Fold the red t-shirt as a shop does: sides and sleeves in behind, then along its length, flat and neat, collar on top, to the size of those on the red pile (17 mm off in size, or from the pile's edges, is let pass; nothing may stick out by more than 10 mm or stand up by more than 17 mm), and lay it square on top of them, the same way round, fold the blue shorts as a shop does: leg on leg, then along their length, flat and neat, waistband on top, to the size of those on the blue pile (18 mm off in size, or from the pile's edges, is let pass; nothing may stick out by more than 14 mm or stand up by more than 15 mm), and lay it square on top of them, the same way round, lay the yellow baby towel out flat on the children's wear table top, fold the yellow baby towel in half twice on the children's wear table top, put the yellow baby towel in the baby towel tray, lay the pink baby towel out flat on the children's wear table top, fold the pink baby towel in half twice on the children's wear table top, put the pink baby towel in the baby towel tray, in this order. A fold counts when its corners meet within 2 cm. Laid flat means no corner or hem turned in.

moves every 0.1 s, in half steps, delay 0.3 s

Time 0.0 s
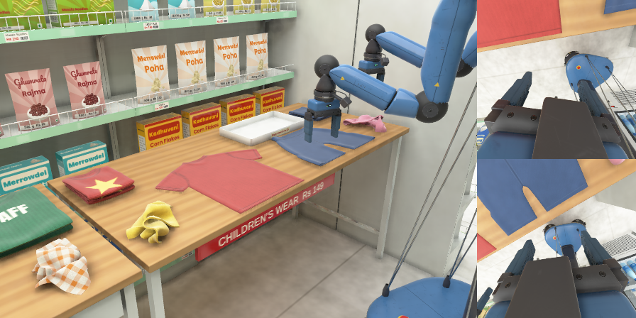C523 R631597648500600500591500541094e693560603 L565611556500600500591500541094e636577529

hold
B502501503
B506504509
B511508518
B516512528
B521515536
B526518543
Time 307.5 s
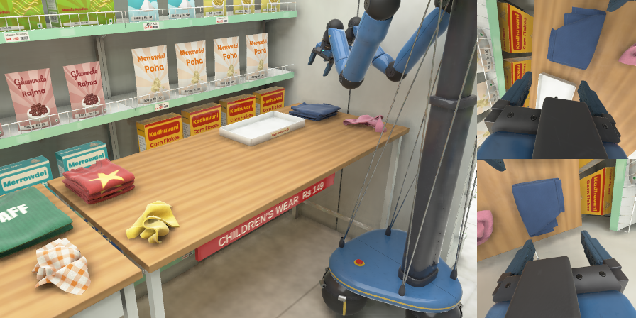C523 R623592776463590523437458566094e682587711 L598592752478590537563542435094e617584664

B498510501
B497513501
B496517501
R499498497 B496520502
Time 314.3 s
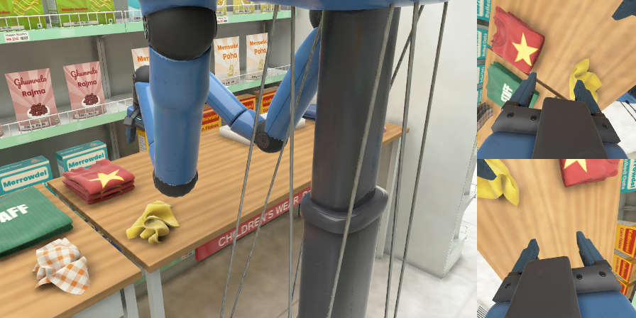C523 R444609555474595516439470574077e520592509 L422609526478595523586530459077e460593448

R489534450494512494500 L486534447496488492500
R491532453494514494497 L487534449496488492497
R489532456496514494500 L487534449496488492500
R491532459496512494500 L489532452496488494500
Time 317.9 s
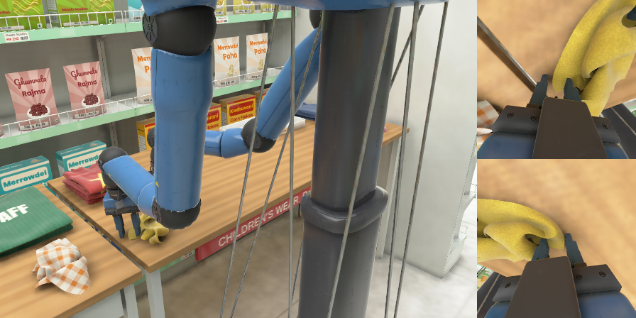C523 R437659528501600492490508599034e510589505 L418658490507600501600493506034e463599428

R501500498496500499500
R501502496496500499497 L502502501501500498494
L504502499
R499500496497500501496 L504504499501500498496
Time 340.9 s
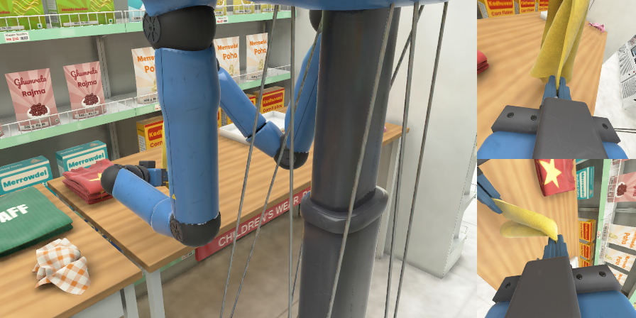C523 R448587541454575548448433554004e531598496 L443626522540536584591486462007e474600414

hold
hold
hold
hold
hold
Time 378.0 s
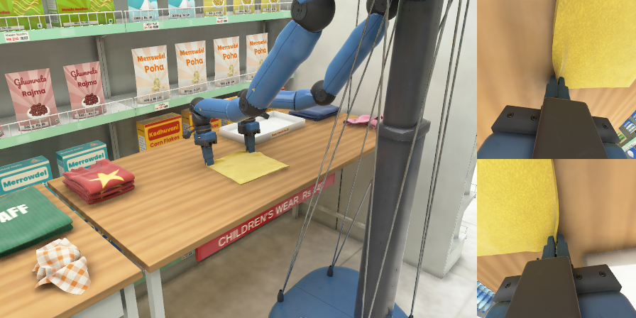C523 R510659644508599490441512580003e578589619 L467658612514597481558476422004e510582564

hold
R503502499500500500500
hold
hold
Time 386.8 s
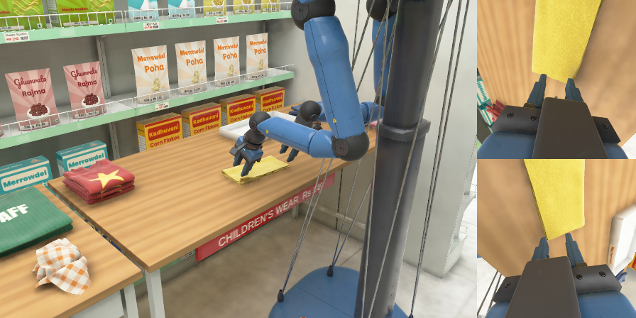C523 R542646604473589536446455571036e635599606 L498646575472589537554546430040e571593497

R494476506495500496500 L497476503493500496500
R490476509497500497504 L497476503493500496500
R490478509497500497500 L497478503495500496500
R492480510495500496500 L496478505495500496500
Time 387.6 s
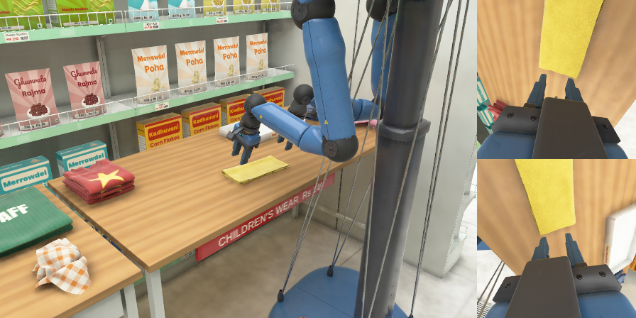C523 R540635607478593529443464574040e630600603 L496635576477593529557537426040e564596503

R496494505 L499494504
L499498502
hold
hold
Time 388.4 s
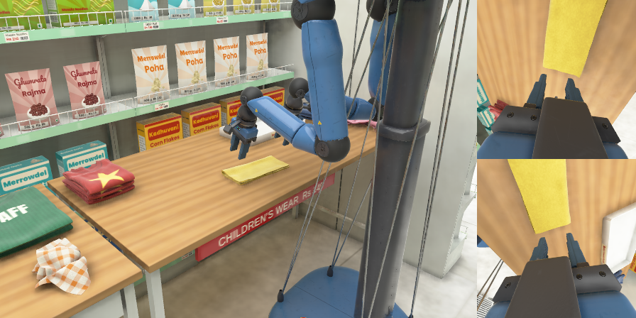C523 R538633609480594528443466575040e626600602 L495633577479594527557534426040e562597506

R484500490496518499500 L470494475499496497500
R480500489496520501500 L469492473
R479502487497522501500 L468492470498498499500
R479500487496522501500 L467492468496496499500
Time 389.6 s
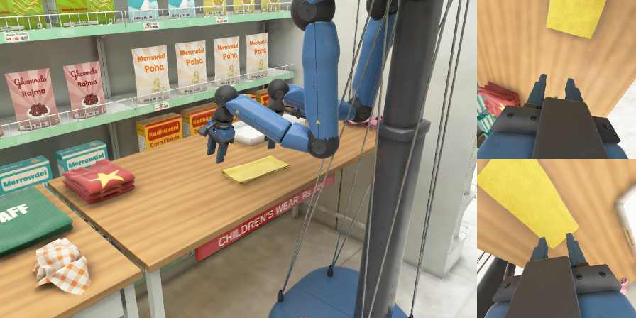C523 R525634601493596526487473595040e604599598 L474629558481596522564530429040e555600519

R470502482495530503500 L471494473498498499500
R471504480494530500500 L476496477498496499500
R471504480494530500500 L479496480498496499500
R473502480496528501500 L482496484498498499500
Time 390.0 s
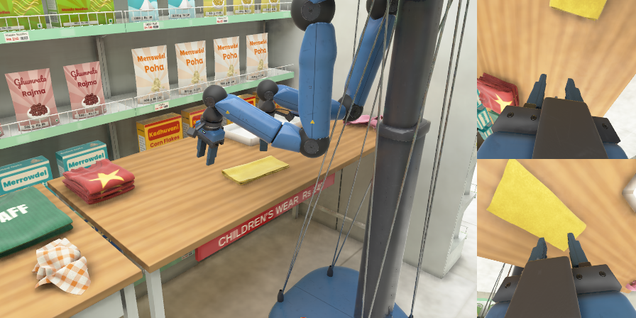C523 R518634597498597524510477597044e595597597 L466627552482596520566527430040e549600522

R473504480495526503500 L491498490
R472508482495526503500 L497498497
R472510482496524501500
R475514481496524501500
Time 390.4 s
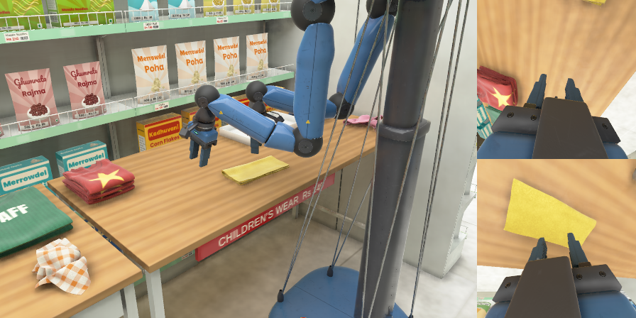C523 R511635592503598519534481592044e587594595 L462627547482597519567526431040e545600522

R475516481496524501500
R476516483496522501500
R476516483496520501500
R476516483495520503503
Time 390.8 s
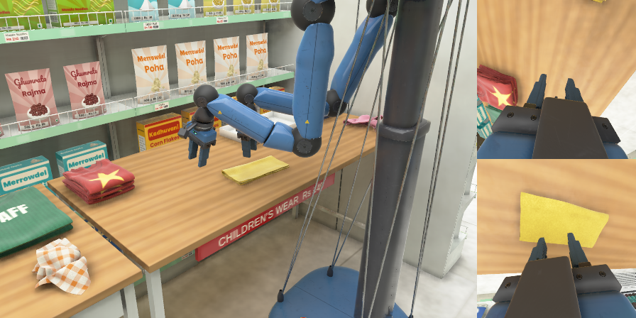C523 R506638588505599516549484585044e580591593 L462627547482597519567526431040e545600522

R478516484495520503500
R480518485497518501500
R479516487497518501500
R481516487496516501500
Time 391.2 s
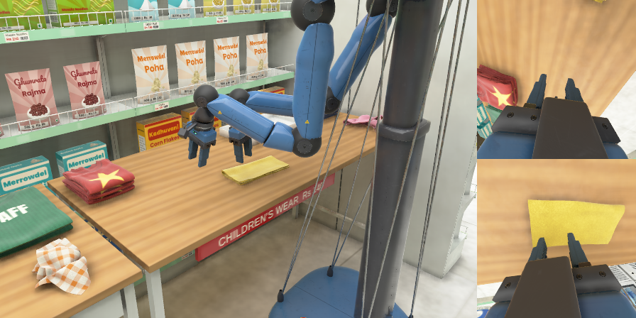C523 R500642585507599511563487577044e574588592 L462627547482597519567526431040e545600522

R483514488497514501500
R485514489497514501500
R487512489497512501500
R490510492497510501500
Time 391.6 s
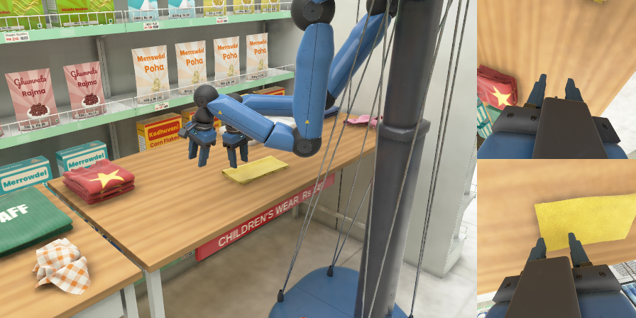C523 R496646582508599508573488568047e569585591 L462627547482597519567526431040e545600522

R493504496498506499500
R498500499500502500500
hold
hold
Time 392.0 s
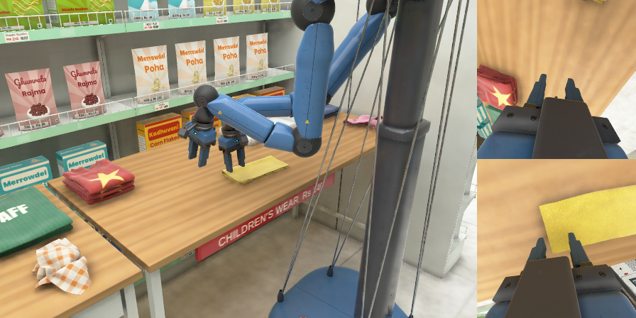C523 R493648579509599506578490561047e566582591 L462627547482597519567526431040e545600522

R500504500
R500510500
R500512500
R499514502
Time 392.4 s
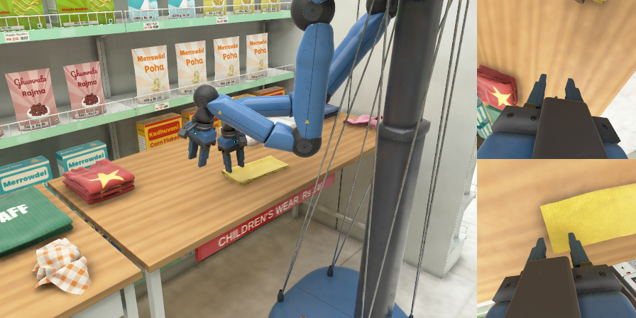C523 R493649579508599506578490561047e566583591 L462627547482597519567526431040e545600522

R499516502
R500516500
R501516498
R501518498
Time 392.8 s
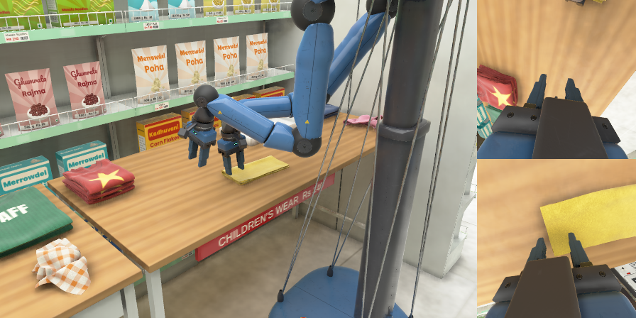C523 R493652580508599506578490561047e566582591 L462627547482597519567526431040e545600522

R500516500
R500514500
R500512500
R500510500
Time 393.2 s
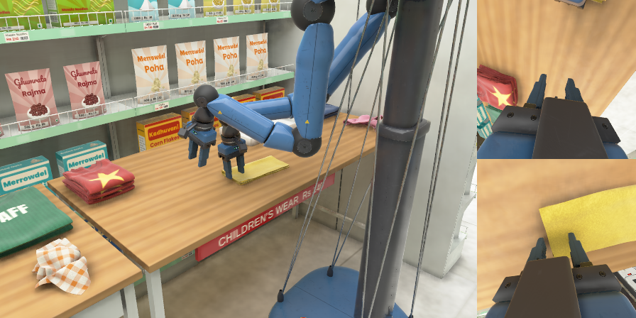C523 R493656579509599506578489561047e565582591 L462627547482597519567526431040e545600522

R500506500
hold
hold
R500502500496500505500
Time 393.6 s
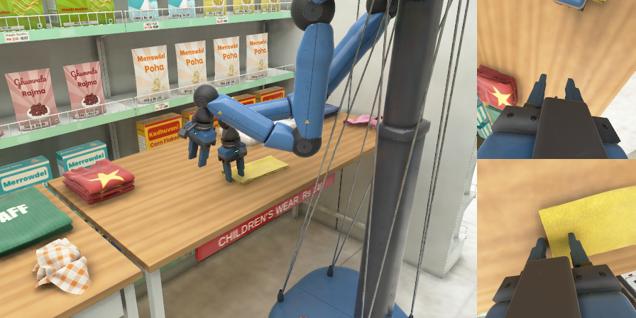C523 R493658580509599506578490561047e564581590 L462627547482597519567526431040e545600522

R500504500494500506496
R502502501
R503502503500500500491
R505504504
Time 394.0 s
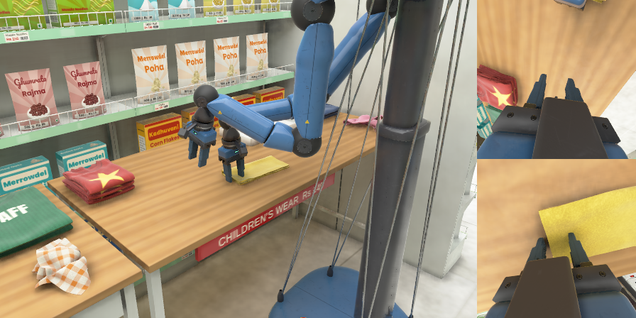C523 R493658579506600504579493561047e566583591 L462627547482597519567526431040e545600522

R503502503501500498494
R505502504503500497500
R503502503503500497496
R505504504
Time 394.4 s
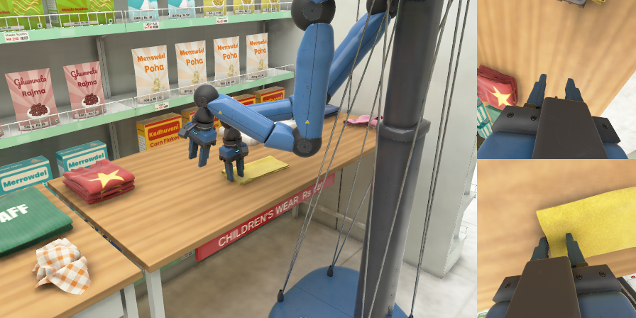C523 R494658580507600505579491561032e566583591 L462627547482597519567526431040e545600522

R505504504501500498495
R505502504503500497500
R505502504503500497495
R505504504
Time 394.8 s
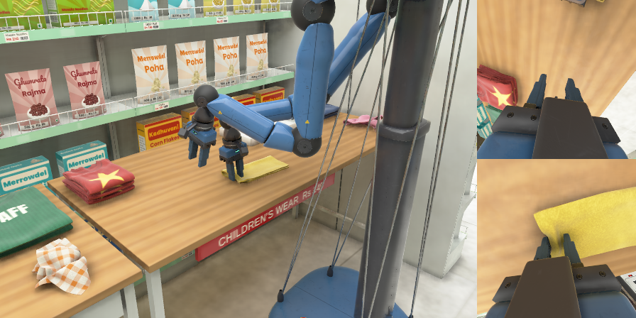C523 R494658581509599506578489561024e566582591 L462627547482597519567526431040e545600522

R505504504501500498496
R507504504501500496500
R506504502503500497494
R505504504503502497500
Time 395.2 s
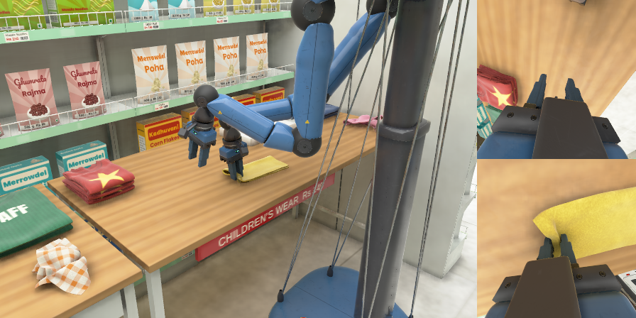C523 R495658581510599508578487561016e565582591 L462627547482597519567526431040e545600522

R507504504501500496500
R507504504501500496500
R507504504503500497493
R507504504503500497493
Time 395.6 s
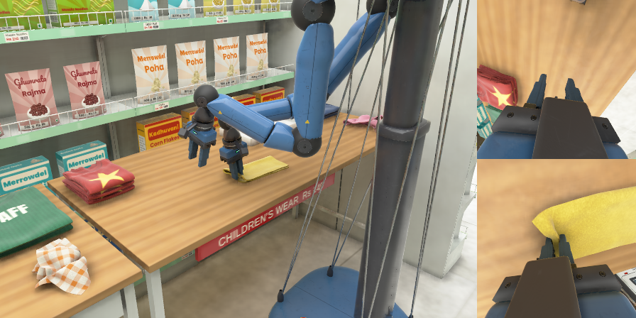C523 R496658582513599509578484561014e565581591 L462627547482597519567526431040e545600522

R508504503501500496494
R506504502501500498494
R504504501501500498494
hold
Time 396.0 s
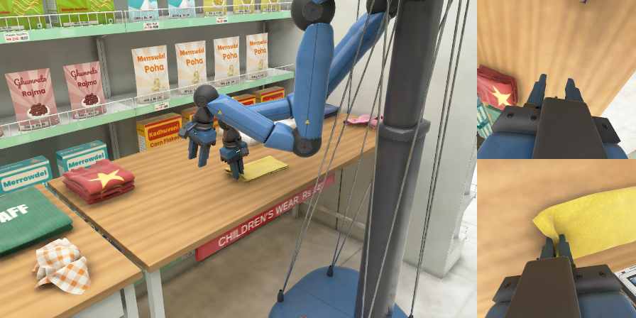C523 R497658582515598511578481560012e564581590 L462627547482597519567526431040e545600522

hold
hold
R503500503499500502500
R503496503
R503492503497500501500
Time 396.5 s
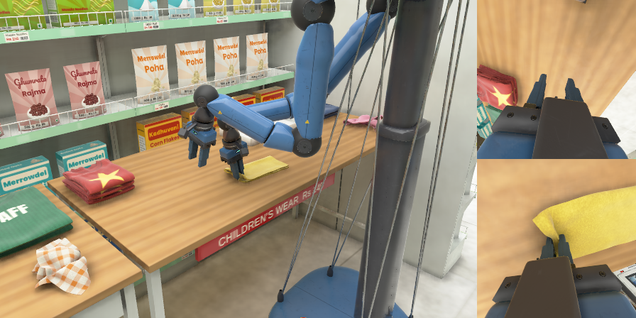C523 R497658583515598511578481560012e564581590 L462627547482597519567526431040e545600522

R501486503497500501500
R499484502497500503500
R501484503
R503482503499500504500
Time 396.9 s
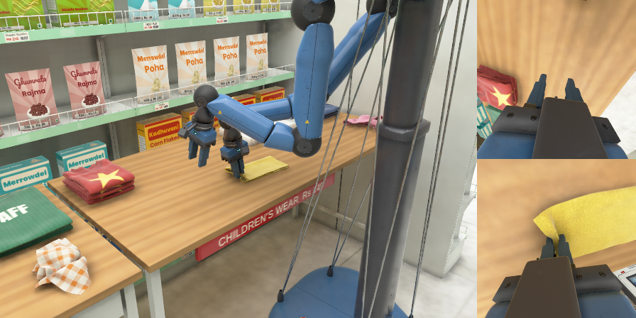C523 R497656583514599510578483561012e566582591 L462627547482597519567526431040e545600522

R501480504497500503500
R503480505497500503500
R504478506496500505500
R506476506496500507500
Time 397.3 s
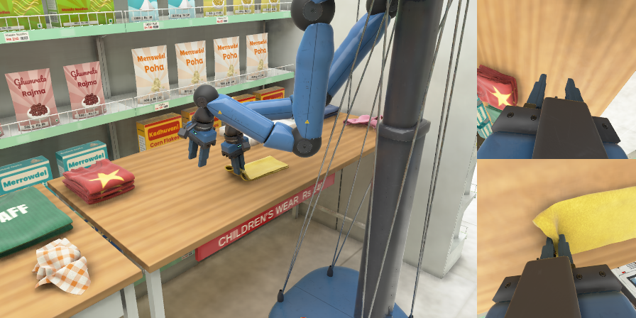C523 R497652584511599508578486561012e569585592 L462627547482597519567526431040e545600522

R510474508494500506500
R512472508493500508500
R516474510493500508500
R517476512493500508500
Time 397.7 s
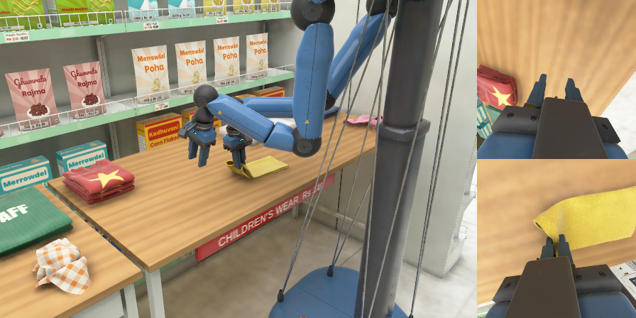C523 R498648585507600505579491561012e574588594 L462627547482597519567526431040e545600522

R518476515493500508500
R522476516492500510500
R523478518492500512500
R527482522489500513500
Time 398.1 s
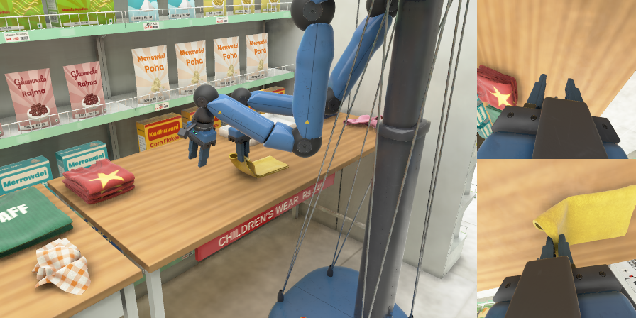C523 R502642587500600500579500562012e582592597 L462627547482597519567526431040e545600522

R530484523489500513500
R530486523489500513500
R528490522492502512500
R528496522492500512500
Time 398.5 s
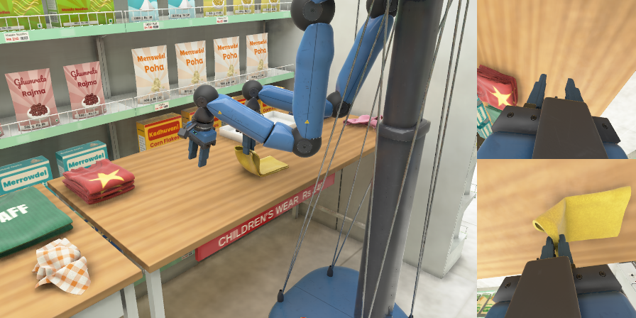C523 R508637592489599491578514561012e592596600 L462627547482597519567526431040e545600522

R529502520490500511500
R528506522490500511500
R527508522492500512500
R525510519492500512500
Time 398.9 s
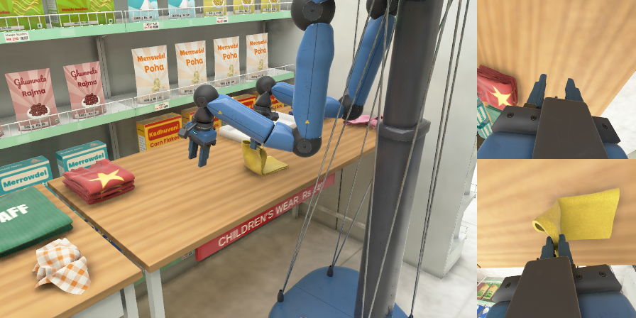C523 R515636597480597484576526559012e604599602 L462627547482597519567526431040e545600522

R522510516492500512500
R520510515493500508500
R518510515496500507500
R515512511496500507500
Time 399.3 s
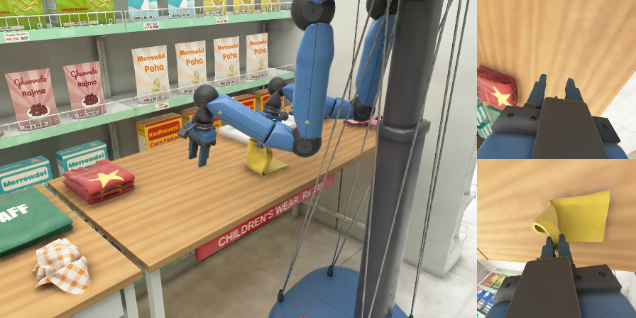C523 R520637601472593478574536557012e614600602 L462627547482597519567526431040e545600522

R513512511496500505500
R513512511496500505500
R511512510496502505500
R512512508496500505500
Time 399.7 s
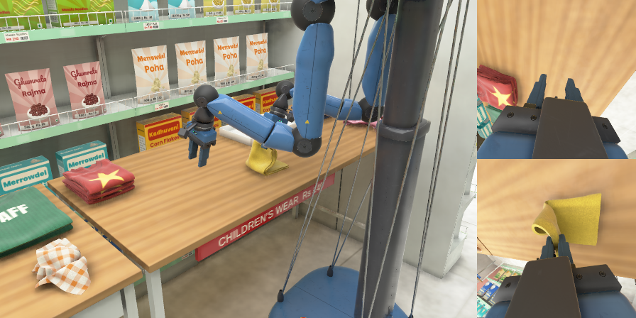C523 R524640604467591474571542556012e620600601 L462627547482597519567526431040e545600522

R510512508496500505500
R507510504497500503500
R505508504499500504500
R503504503499500502500
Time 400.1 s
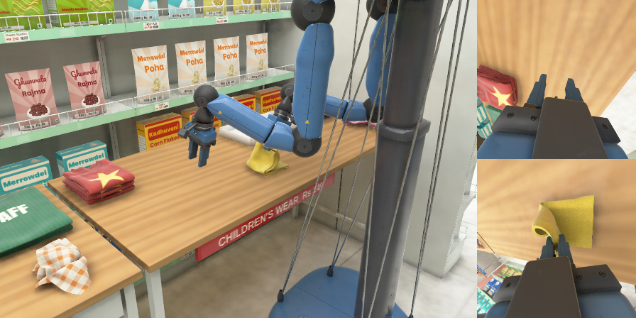C523 R527643607463588471570547554012e624600600 L462627547482597519567526431040e545600522

R502502501
hold
hold
R502502501499500502500
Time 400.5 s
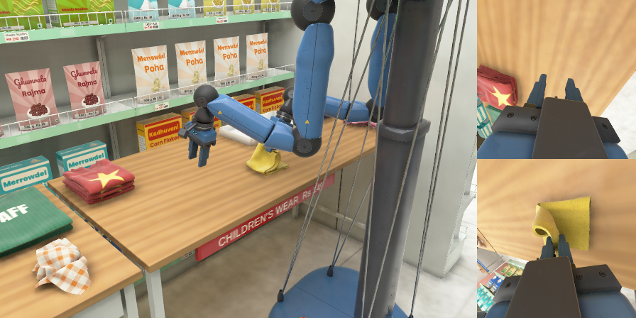C523 R527644607462587470569549554012e625600599 L462627547482597519567526431040e545600522

R504506501497500503500
R506510502497500503500
R508512503497500503500
R508514503496500505500
R507516504496500505500
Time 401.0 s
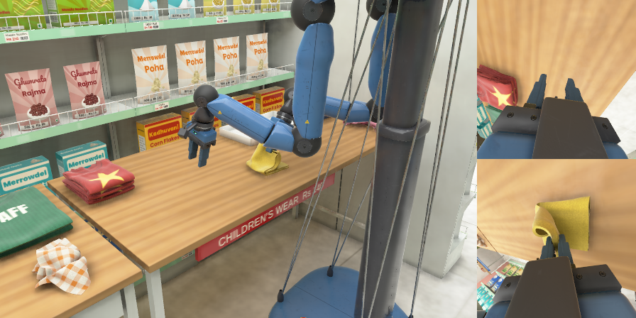C523 R528646607460586469568551553012e626600598 L462627547482597519567526431040e545600522

R507516504496500505500
R505516504496500505500
R506516502496500505500
R505514504498500506500
